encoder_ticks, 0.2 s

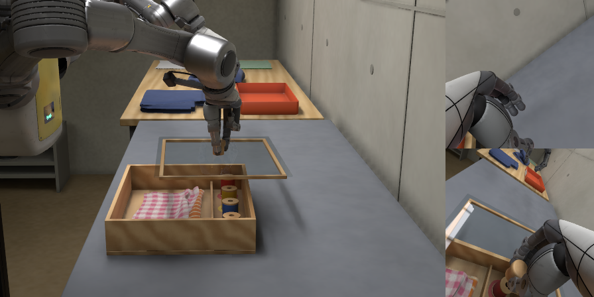R joints 98 83 -93 129 115 -38 -20, 525 -191 123, 2 4 -100, 25 97 4, 14, tips 16 33 134, 26 64 136, 7 62 135, -11 47 60. L joints 97 97 -89 143 67 -65 76, 528 308 183, 0 0 -100, -100 -1 0, 45, tips 14 -20 134, 24 -82 135, 7 -81 135, -11 -81 131. Torso joints 598. Base. Camera 507 -1429 480, 2 96 -28, 100 -2 0
3166,2994,985,3521,3361,1619,1818,14,16,33,134,26,64,136,7,62,135,-11,47,60,3146,3150,1036,3677,2815,1313,2910,45,14,-20,134,24,-82,135,7,-81,135,-11,-81,131,598,0,0,2048

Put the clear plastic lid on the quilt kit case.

3142,3086,1004,3553,3415,1580,1738,0,17,62,123,22,44,128,6,51,130,-11,47,60,3145,3149,1035,3677,2812,1313,2911,46,14,-20,134,25,-82,135,7,-81,135,-11,-81,131,599,0,0,2048
